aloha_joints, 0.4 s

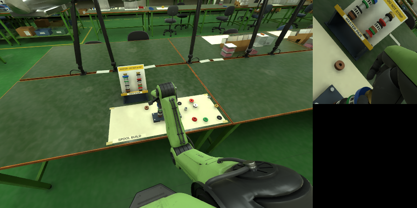R joints 26 2 109 -97 -11, 573 -180 140, 2 -15 -99, 99 13 0, 19, tips 17 23 106, 17 71 107, 6 43 74, -10 40 66. Torso joints 649. Base. Head -18 48. Camera 125 -24 663, 64 -21 -74, -31 -95 0
[0.450, 0.038, 1.894, -1.686, -0.187, 0.20, 0.017, 0.023, 0.106, 0.017, 0.071, 0.107, 0.006, 0.043, 0.074, -0.010, 0.040, 0.066, 0.649, 0.000, 0.000, 0.000, -0.316, 0.836]

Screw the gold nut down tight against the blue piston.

[0.423, 0.065, 1.940, -1.688, -0.268, 0.20, 0.017, 0.023, 0.106, 0.017, 0.071, 0.107, 0.006, 0.043, 0.075, -0.010, 0.040, 0.066, 0.649, 0.000, 0.000, 0.000, -0.314, 0.834]
